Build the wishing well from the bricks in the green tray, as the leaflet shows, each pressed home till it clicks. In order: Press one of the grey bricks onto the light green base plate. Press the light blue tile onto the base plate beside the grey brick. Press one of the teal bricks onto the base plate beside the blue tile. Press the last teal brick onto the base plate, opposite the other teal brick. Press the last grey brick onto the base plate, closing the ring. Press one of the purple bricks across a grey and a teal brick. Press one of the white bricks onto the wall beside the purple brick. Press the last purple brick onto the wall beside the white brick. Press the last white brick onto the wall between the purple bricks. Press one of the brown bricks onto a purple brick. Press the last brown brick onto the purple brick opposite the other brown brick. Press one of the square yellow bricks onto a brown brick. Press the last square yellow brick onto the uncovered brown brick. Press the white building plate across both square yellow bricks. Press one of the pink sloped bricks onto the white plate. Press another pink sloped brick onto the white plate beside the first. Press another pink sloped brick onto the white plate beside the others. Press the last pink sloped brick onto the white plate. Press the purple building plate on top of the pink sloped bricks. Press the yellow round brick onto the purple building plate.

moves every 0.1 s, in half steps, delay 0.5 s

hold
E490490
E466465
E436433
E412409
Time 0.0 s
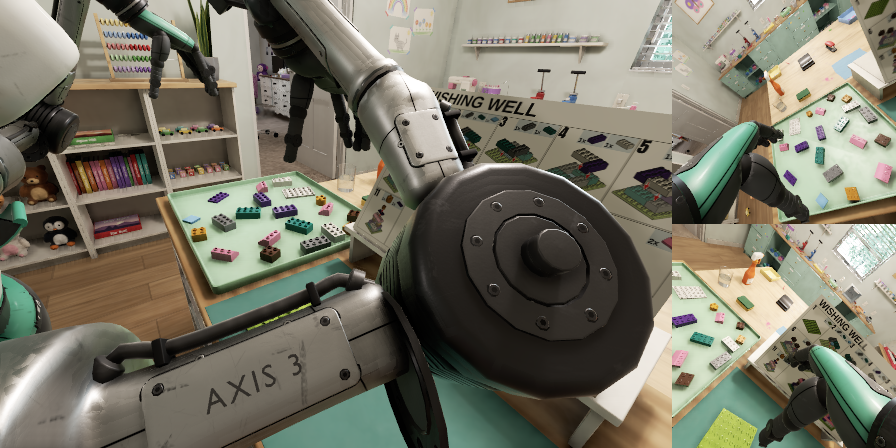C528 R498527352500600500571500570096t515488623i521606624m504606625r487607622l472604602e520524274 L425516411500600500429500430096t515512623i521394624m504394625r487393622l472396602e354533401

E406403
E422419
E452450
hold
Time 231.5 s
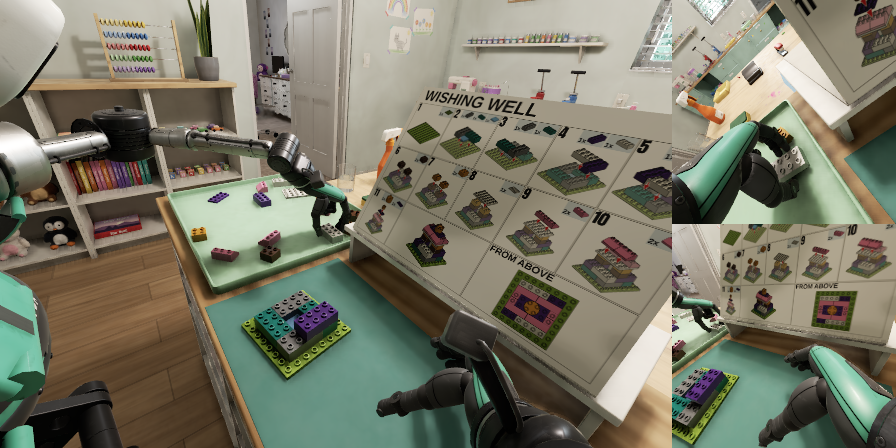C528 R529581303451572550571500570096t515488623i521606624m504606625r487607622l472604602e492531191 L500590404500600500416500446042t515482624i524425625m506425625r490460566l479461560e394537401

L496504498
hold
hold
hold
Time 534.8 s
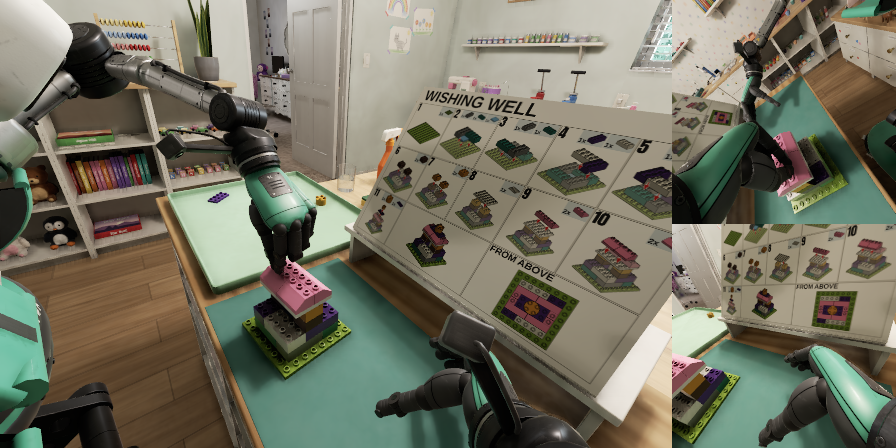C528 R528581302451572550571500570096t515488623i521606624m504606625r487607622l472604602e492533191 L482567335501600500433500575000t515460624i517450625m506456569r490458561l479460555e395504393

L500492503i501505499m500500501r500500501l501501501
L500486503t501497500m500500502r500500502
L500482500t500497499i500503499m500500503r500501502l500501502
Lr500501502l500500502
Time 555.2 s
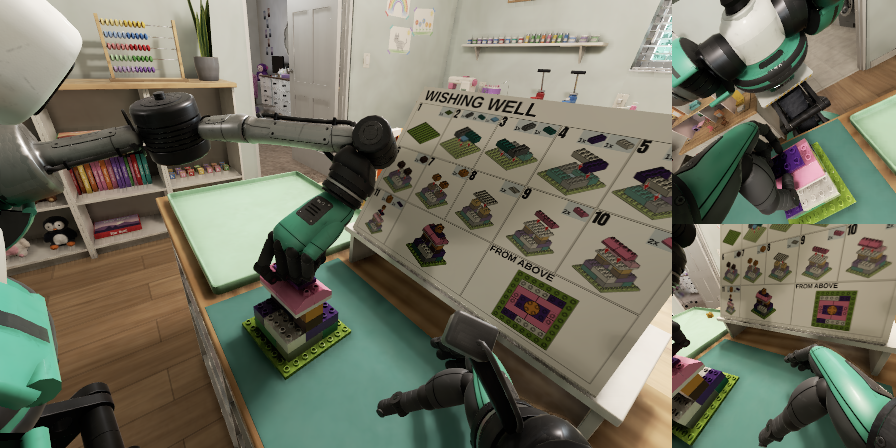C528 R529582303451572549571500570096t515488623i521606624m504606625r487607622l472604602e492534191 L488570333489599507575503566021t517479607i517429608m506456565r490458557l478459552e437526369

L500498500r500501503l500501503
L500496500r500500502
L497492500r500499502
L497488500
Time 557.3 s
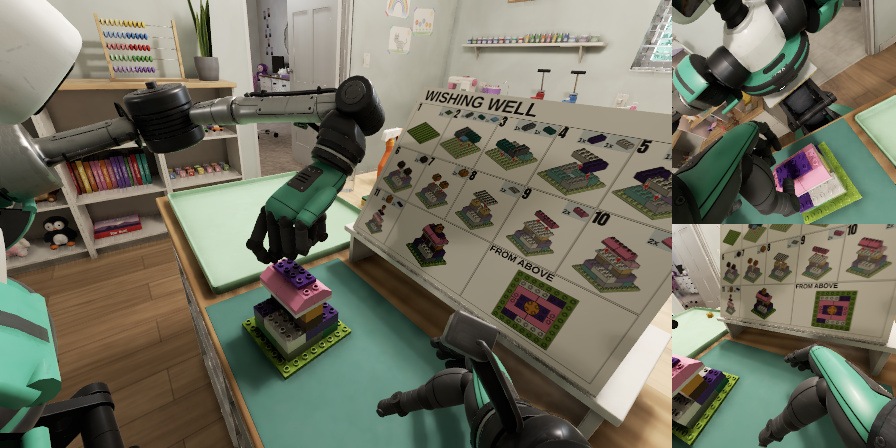C528 R529582303451572549571500570096t515488623i521606624m504606625r487607622l472604602e492533191 L488561333500600501574500568028t516483608i516423610m506457575r490460566l478461559e432523374

Li502499500
Lt499498501i501503501m500499500
Lt500491501i500505501m500506500
L503500500t500491501i500504501m500506500
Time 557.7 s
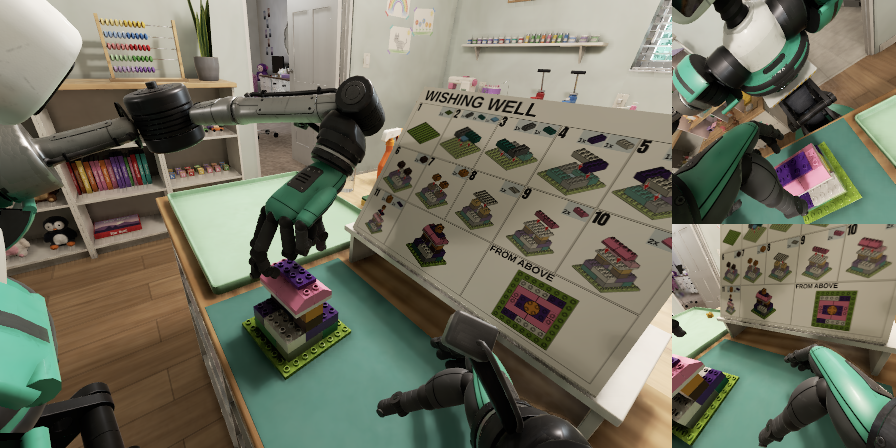C528 R529582303451572549571500570096t515488623i521606624m504606625r487607622l472604602e492533191 L488561333500600501574500568096t517510623i522395624m506402625r490460566l478461559e432523374

Lt500494501i500505500m500505500
Li500505500m500505500
Lm500506500
L500498500i500504500m500505500
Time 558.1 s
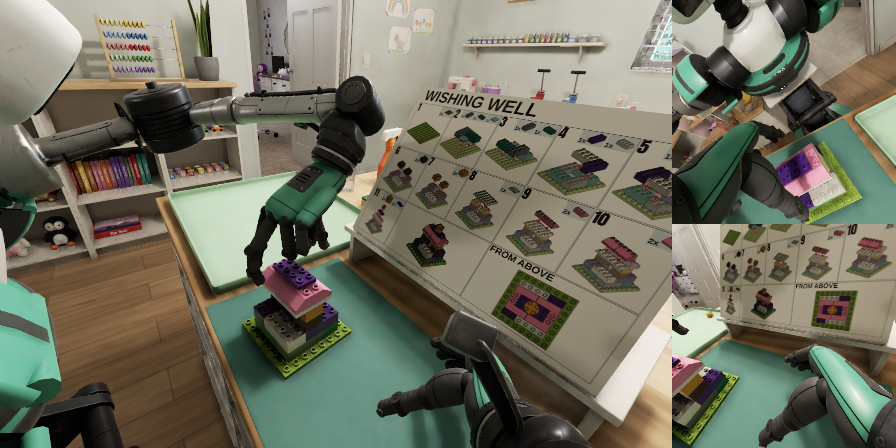C528 R529582303451572549571500570096t515488623i521606624m504606625r487607622l472604602e492533191 L488561333500600501574500568096t515510624i524397625m506397625r490460566l478461559e432523374

Lt500500499i500504500m500505500
Lt500498499i500504500m500505500
Lt500497500i500504500m500505500
Lt500496500i500504500m500505500
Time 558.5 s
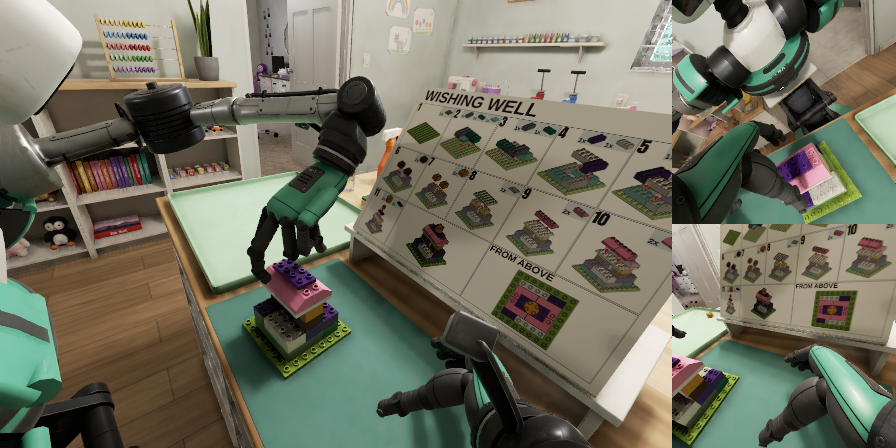C528 R529582303451572549571500570096t515488623i521606624m504606625r487607622l472604602e492533191 L488562333499600501574500568084t515503626i524403626m506403625r490460566l478461559e433523374

Lt500495500i500504500m500505500
Li500504500m500505500
Lt500496500i500504500m500505500
Lt500496500i500504500m500505500
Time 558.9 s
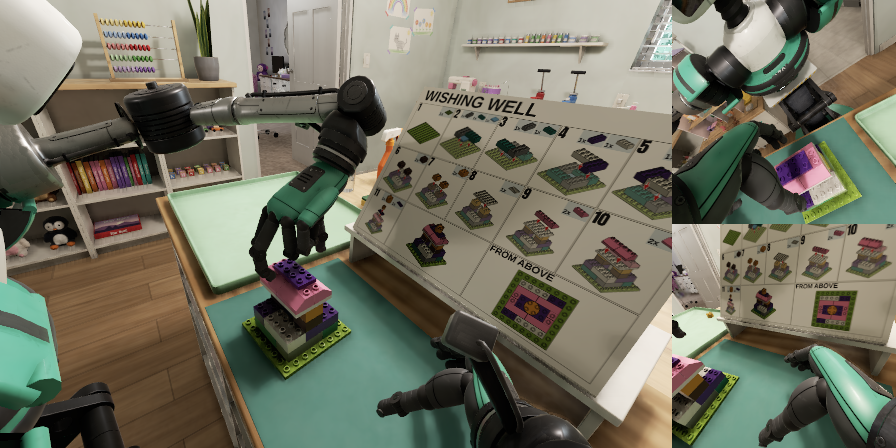C528 R529582303451572549571500570096t515488623i521606624m504606625r487607622l472604602e492533191 L488561333500600501574500568077t515501624i524409626m506410625r490460566l478461559e433523374

Lt500496500i500504500m500505500
Lt500496500i500505500m500505500
Lt500496500i500505500m500505500
Lt500496500i500505500m500505500
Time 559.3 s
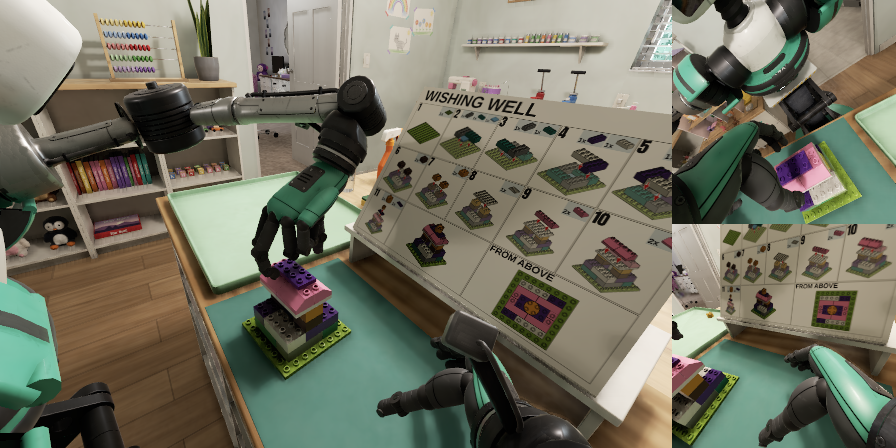C528 R529582303451572549571500570096t515488623i521606624m504606625r487607622l472604602e492533191 L488561333500600501574500568066t515496625i524414626m506416625r490460566l478461559e433523374

Lt500496500i500505500m500505500
Lt500496500i500505500m501505500
Lt500495500i500505500m501505500
Lt500495500i500505500m500505500
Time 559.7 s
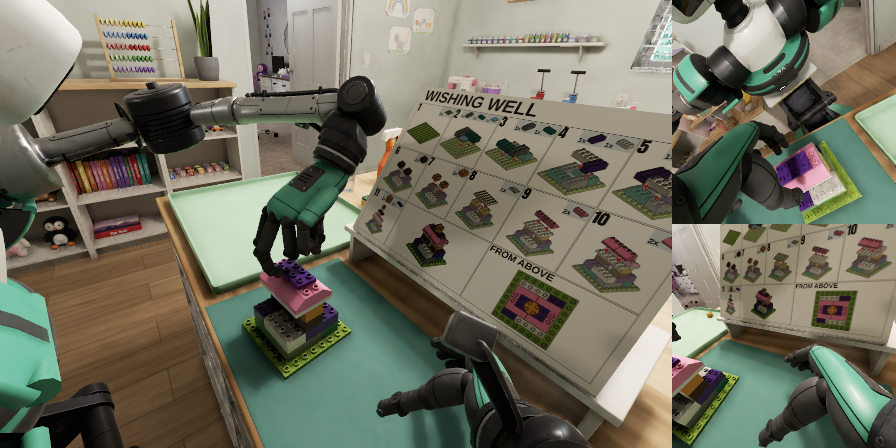C528 R529582303451572549571500570096t515488623i521606624m504606625r487607622l472604602e492533191 L488561333500600501574500568056t515491625i524419626m506423625r490460566l478461559e433523374

Lt500495500i500505500m500505500
Lt500495500i500505500m500505500
Lt500495500i500506500m500505500
Lt500495500i500506500m500505500
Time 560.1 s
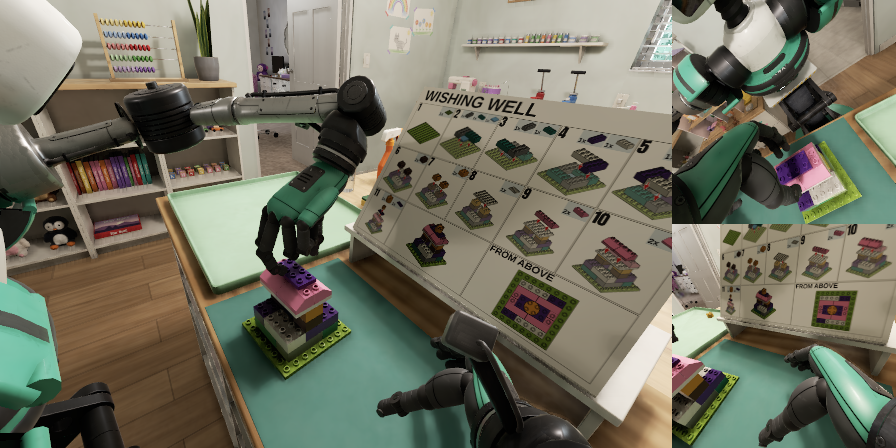C528 R529582303451572549571500570096t515488623i521606624m504606625r487607622l472604602e492533191 L488561333500600501574500568045t515487625i524425626m507429625r490460566l478461559e433523374

Lt500494500i500506500m500505500
Lt500494500i500506500m500505500
Lt499494500i500506500m500505500
Lt499494500i500506500m500505500
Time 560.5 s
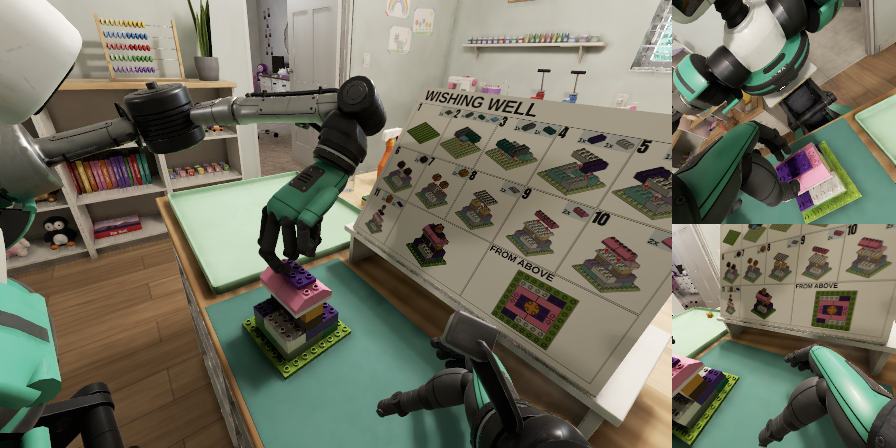C528 R529582303451572549571500570096t515488623i521606624m504606625r487607622l472604602e492533191 L488561333500600501574500568034t515481625i524431626m507434625r490460566l478461559e433523374

Lt500494500i500506500m500505500
Lt500494500i500506500m500505500
Lt500494500i500506500m500505500
Lt500494500i500505500m500504500
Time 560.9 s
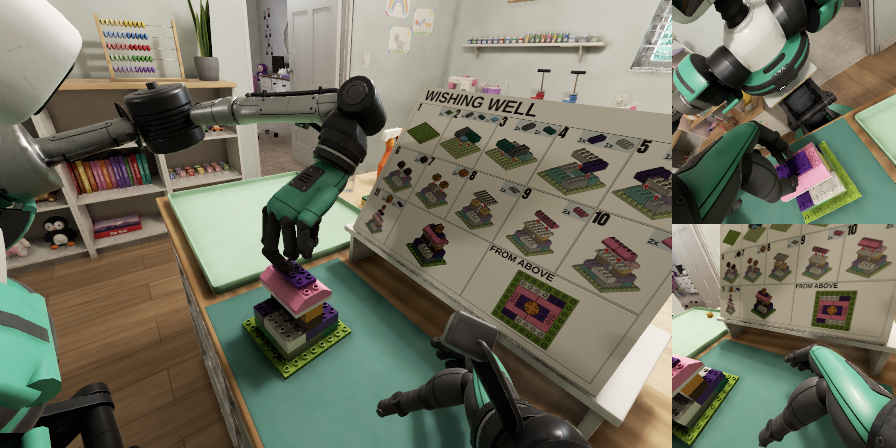C528 R529582303451572549571500570096t515488623i521606624m504606625r487607622l472604602e492533191 L488561333500600501574500568019t515474625i524439626m506441625r490460566l478461559e433523374

Lt500494500
L500502500t500494500
L500508500t500494500
L500512500t500496499i500502499m500501499
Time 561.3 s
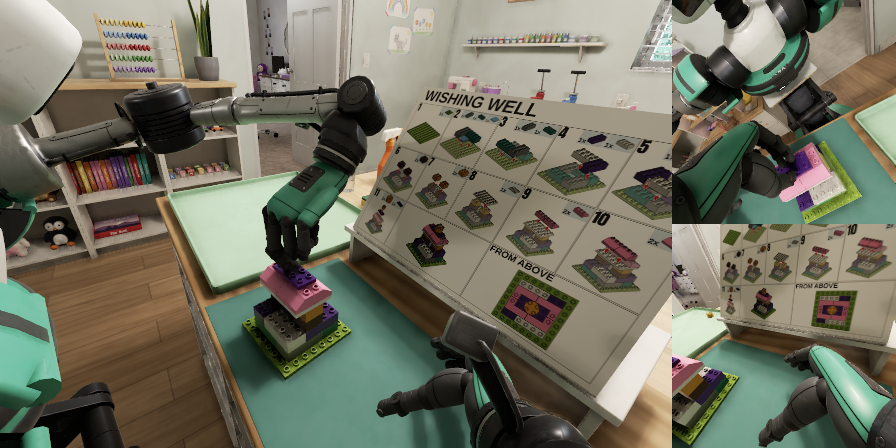C528 R529582303451572549571500570096t515488623i521606624m504606625r487607622l472604602e492533191 L488561333500600501574500568005t515467625i524446626m506447625r490460566l478461559e433523374

L498512501t500494498i499503499m500503499r500500499l501500499
L498514501t501492497i499504498m499504498r500500498l501500498
L498518501t501489496i498508497m499507498r500500497l501500497
L501522502t501492498i499506498m499504499r500500497
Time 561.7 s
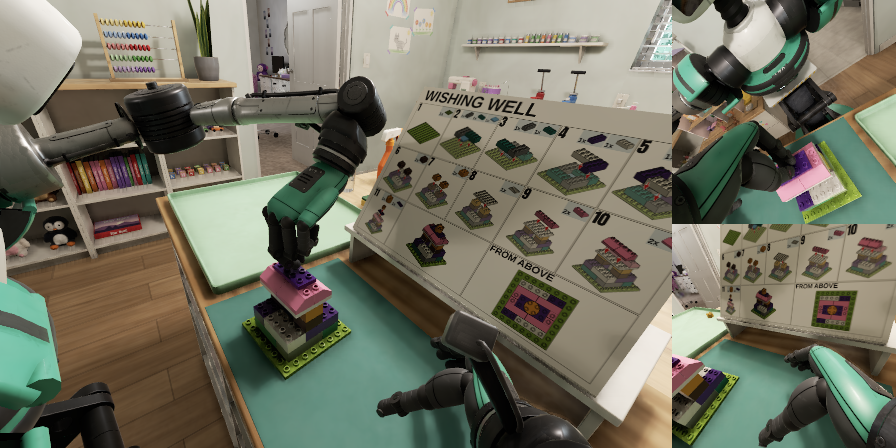C528 R529582303451572550571500570096t515488623i521606624m504606625r487607622l472604602e492533191 L488562333500600501574500568000t515460625i524449626m506449625r490460566l478461559e433523374

L500522500t501492497r500500497l500500498
L500520500t502491497i499504499m500503499l500499498
L500522500500500500500t502490496i499504498m500504498r500499498
L501524502t502488496r500499498l500499498
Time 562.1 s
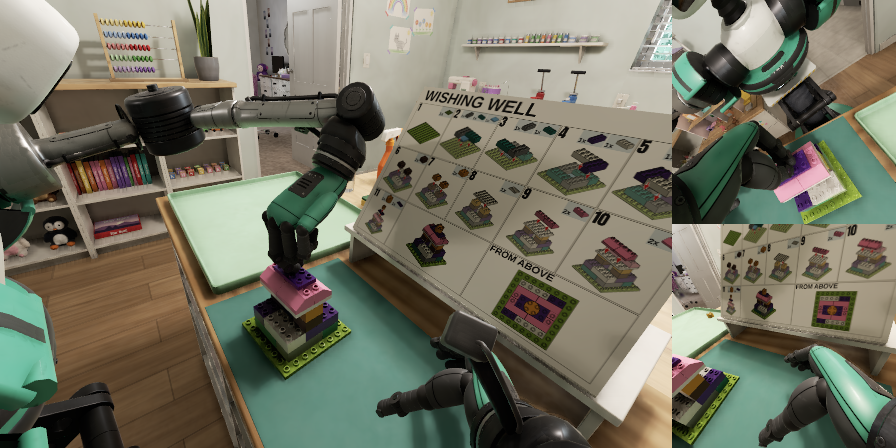C528 R528581303451572550571500570096t515488623i521606624m504606625r487607622l472604602e492533191 L488564334500600501574500568000t515460625i523451625m506451625r490460564l479461557e433524374

L501526502t502487495i498505498m500504498r500499498
hold
L501526502t502485495m499506498r499499498l500499498
L501528502
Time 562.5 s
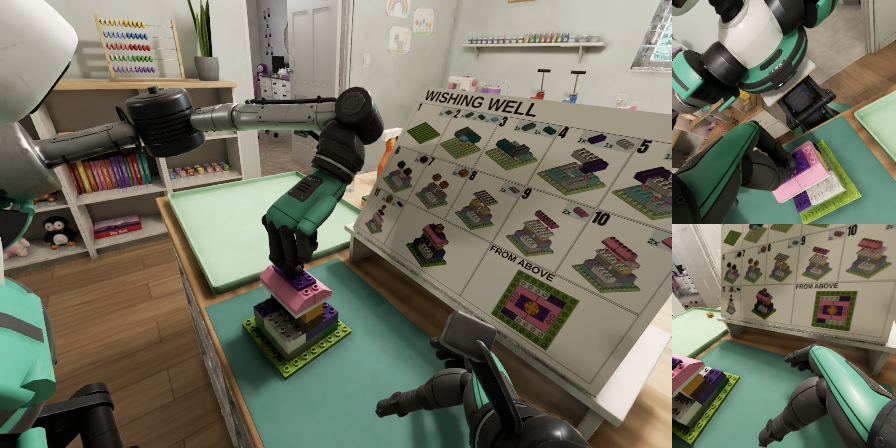C528 R528581303451572550571500570096t515488623i521606624m504606625r487607622l472604602e492533191 L488565333501600500574499568000t514461624i524454624m506453624r490460561l479460555e432525375

hold
Lt502488497i499503499m500504499r500499498l500500499
Lt502492498i499502500m501502500r500499500l500501500
Lr500500501l500501501
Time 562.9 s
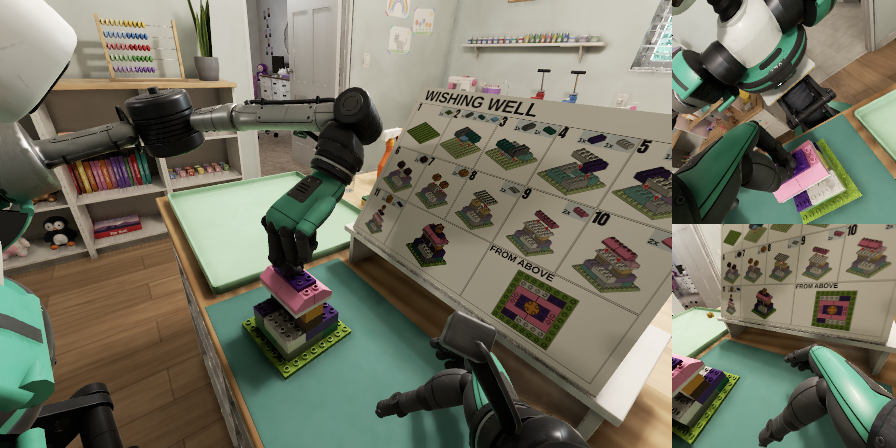C528 R528581302451572550571500570096t515488623i521606624m504606625r487607622l472604602e492533191 L488565333501600500574499568000t514461624i523454624m506453624r490459559l479459553e432525375

hold
Lt501490497i499503499m500503499r500501502l501500502
hold
Lt502488496i499504499m499504499r500500499l501500500
Lt502487495i499504498m499504498
Lt502486495i498505498m499505498r500499498l500499498
Lt502484495r500499498
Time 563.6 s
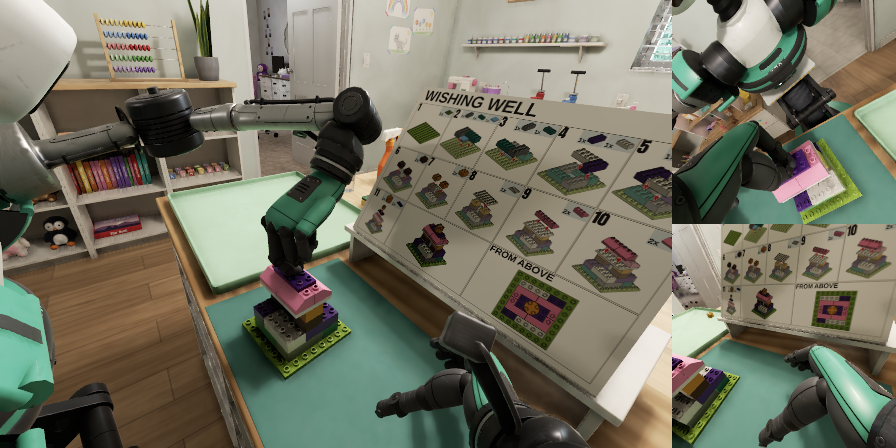C528 R528581302451572550571500570096t515488623i521606624m504606625r487607622l472604602e492533191 L488565333501600500574499568000t514461625i523454624m507453624r490458559l479459554e432525375

hold
L504502502500500500500
L504506502500500503500
L503506500
L502498499i498506497r500499499l500500499
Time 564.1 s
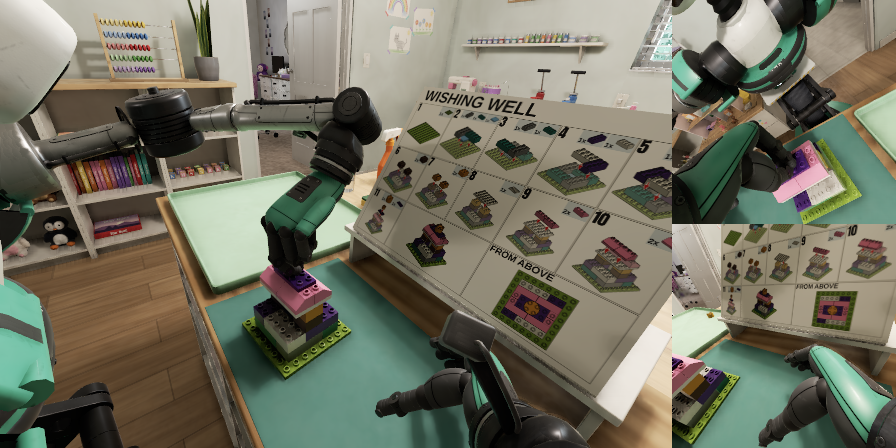C528 R528581303451572550571500570096t515488623i521606624m504606625r487607622l472604602e492533191 L488565333501600500574499568000t514461624i523454624m506453624r490458557l479459552e432525375

L502488499
L502478499t502488495i498505498m500506497
L499480498t501495498i499500500m500501499r500501501l500500501
L499490498t501494498r500501502l501501502
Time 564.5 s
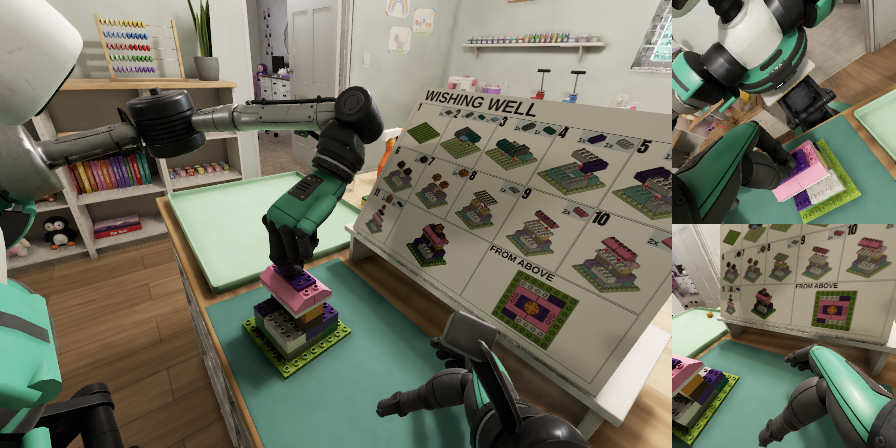C528 R529581303451572550571500570096t515488623i521606624m504606625r487607622l472604602e491534191 L488564334500600500574500567000t514459624i523453624m506452625r490457557l478458552e433525375

Lt501491497i499502499m499502498r500501502
Lt502488496i499503498m499504497
hold
Lt502487495i499503498r500500499l500499499
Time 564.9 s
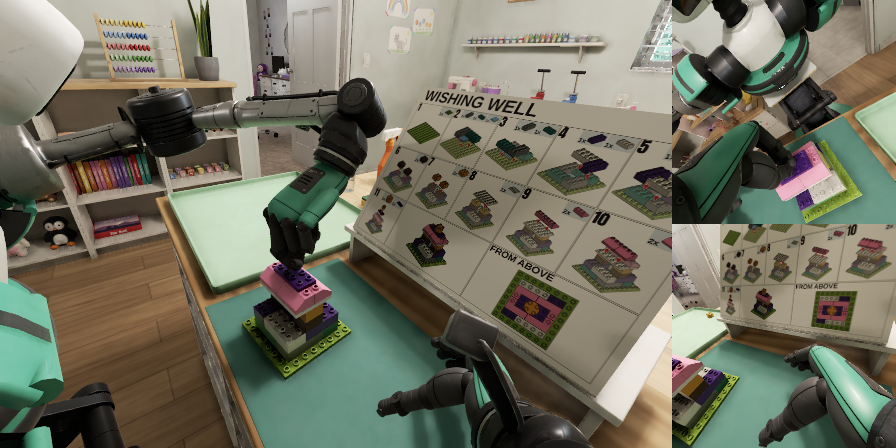C528 R529581303451572550571500570096t515488623i521606624m504606625r487607622l472604602e491534191 L489561333500600500574500567000t515459624i523452625m507452625r490457556l478458551e433524374

Lm500505498
Lt503486495i499503498r500499498
L498500501t503488495i501500500m500504498
L495496507t502498498i501493501m501494500r500501502l500500501
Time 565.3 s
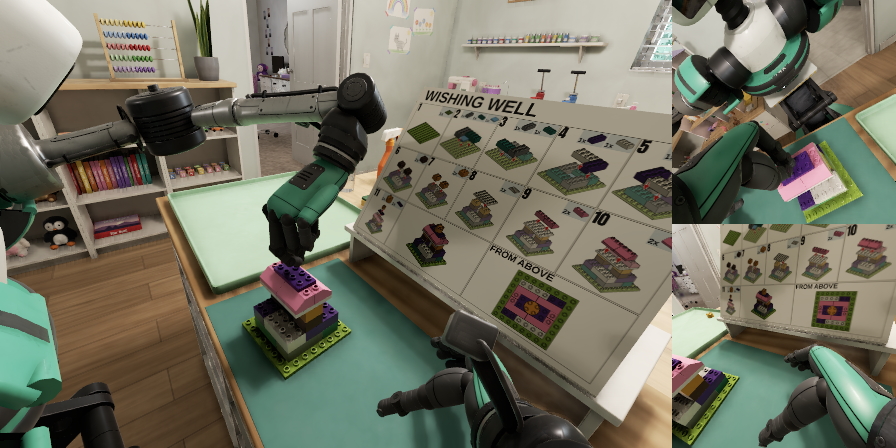C528 R529581303451572550571500570096t515488623i521606624m504606625r487607622l472604602e491533191 L489561333500600500574500567000t514459624i522453624m505451624r490458558l479459553e433524374

L490492513500498500500t501515501i502480502m501485501r500503506l500501503
L483492521500492500500t501525501i501473501m501474502r500502508l501502507e480490523
L478494530500484500500i501478500m500479501
L475498543500476500500i500486499m500486500r500500504l500501504
L472502552500468500500
L472504555500466500500l500500501
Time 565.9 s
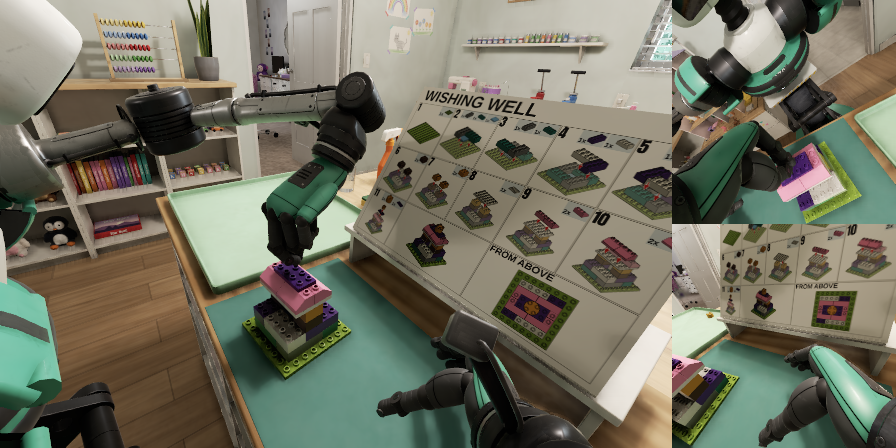C528 R529581303451572550571500570096t515488623i521606624m504606625r487607622l472604602e491533191 L488560335500600500573500568000t515460623i523447626m506446625r490459559l478459553e432524375

L472504552498466501500e442502546
L472506552498466501500e441500541
L469504552500466500500e440502540
L469506552500466500500e437506536
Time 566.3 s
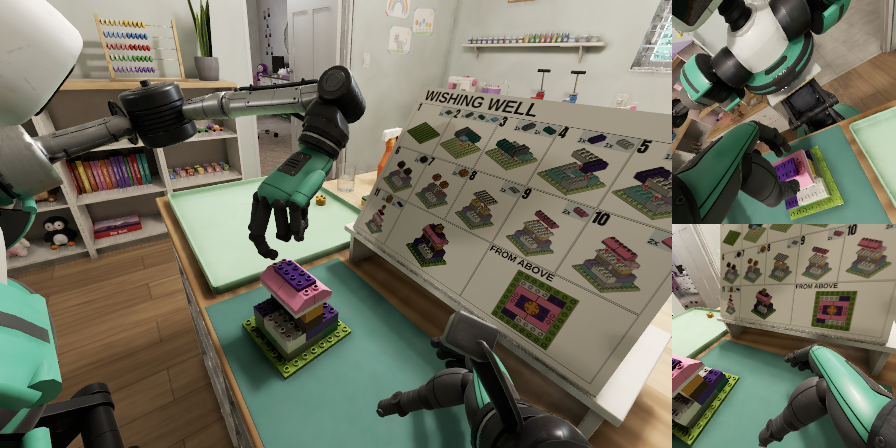C528 R529581303451572550571500570096t515488623i521606624m504606625r487607622l472604602e491534191 L483559342500600500564500577042t515482625i524425626m507425626r490460565l479461559e426523381

L471504553500466500500e438504531
L471504553500466500500e440504527
L471506553498466501500e440506524
L472504555498466501500
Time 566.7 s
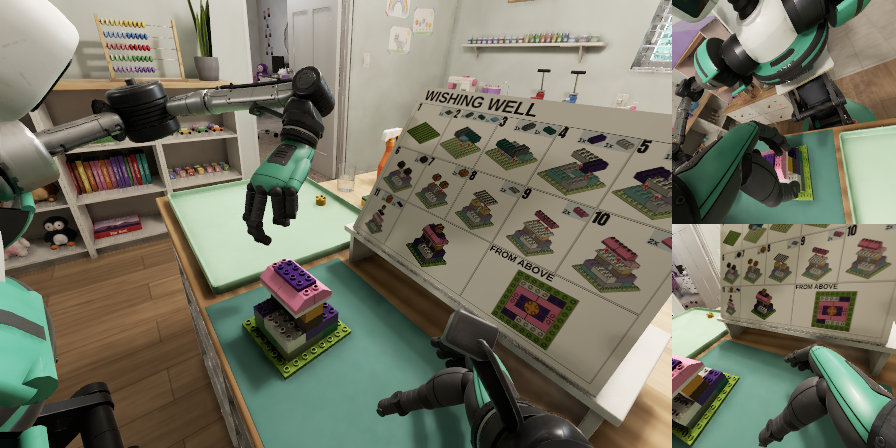C528 R529582303451572550571500570096t515488623i521606624m504606625r487607622l472604602e492533191 L476561355500600500539500592045t515483625i524424626m507423626r490460566l479461559e410524394

L473502554500466500500
L472502552501466502500
L475504553501466502500
L488508553500466500500
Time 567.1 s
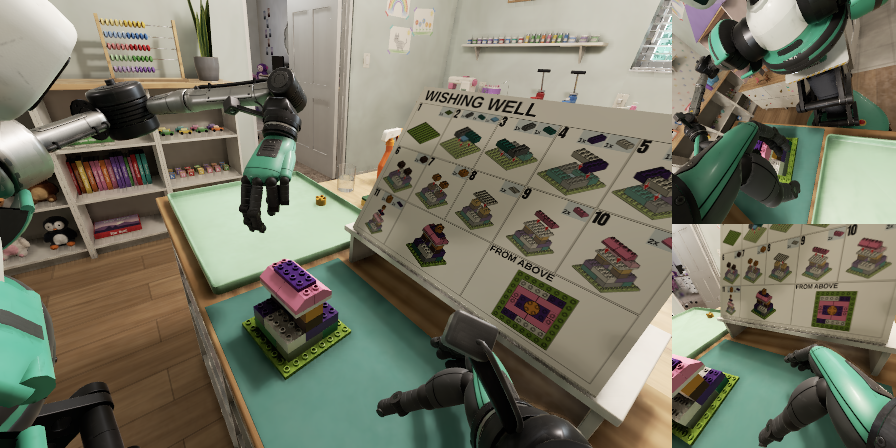C528 R529582303451572549571500570096t515488623i521606624m504606625r487607622l472604602e492533191 L470562366500600500514500599045t515483625i524424626m507423626r490460566l479461559e396525400

L502510552500466500500e471500502
L512512551500466500500
L517512550500466500500
L518514549500466500500
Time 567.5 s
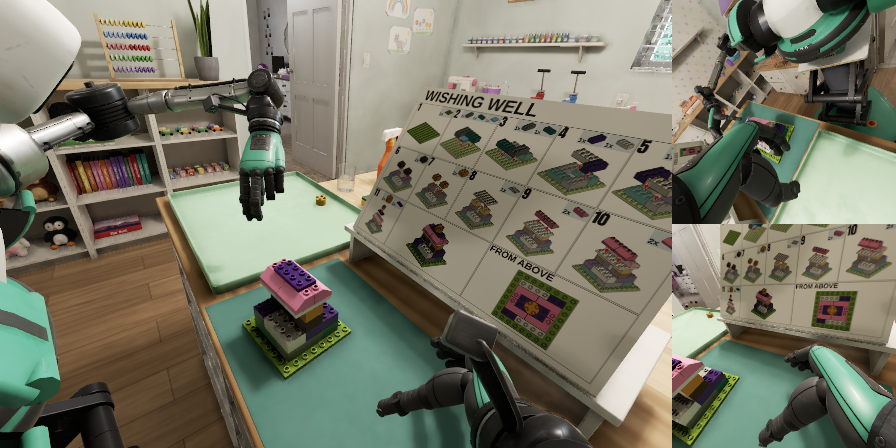C528 R529581303451572550571500570096t515488623i521606624m504606625r487607622l472604602e492533191 L464563378499600500488500599045t515483625i524424626m507423626r490460566l479461559e384527403

L519510551502466499500
L519510551502466499500
L519510551502466499500
L519510551500466500500e500496500
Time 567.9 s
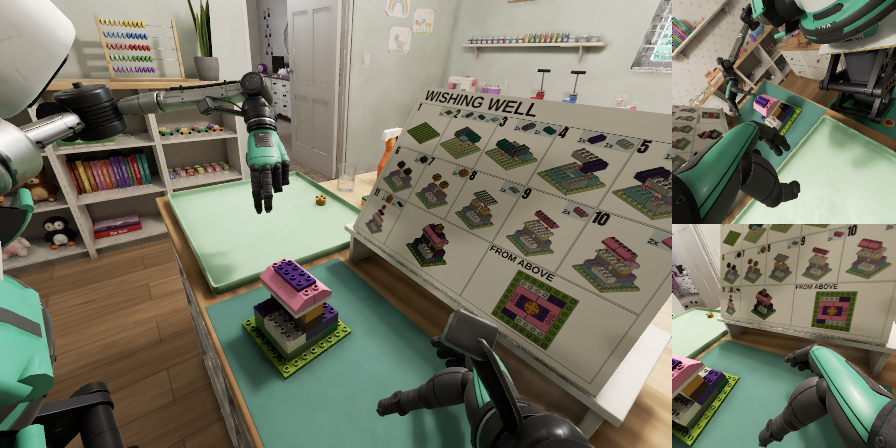C528 R529582303451572550571500570096t515488623i521606624m504606625r487607622l472604602e492533191 L466565389499600499463501593045t515483625i524424626m507423626r490460566l479461559e380528404

L519510551500466500500
L519510551502466499500
L518510549502466499500
L518512549502466499500
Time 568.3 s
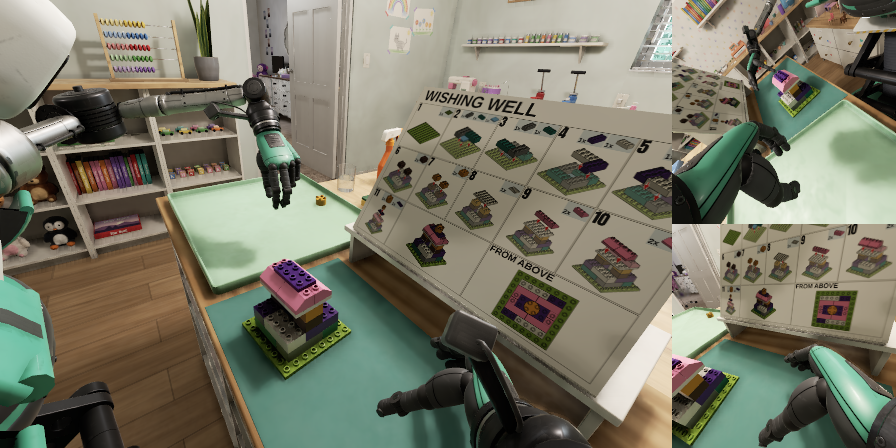C528 R529582303451572549571500570096t515488623i521606624m504606625r487607622l472604602e492533191 L471568400500600499441500581045t515483625i524424626m507423626r490460566l479461559e379529404

L518512549502466499500
L518512549500466500500
L518514552500466500500e510496500
L518514552502466499500e513494500
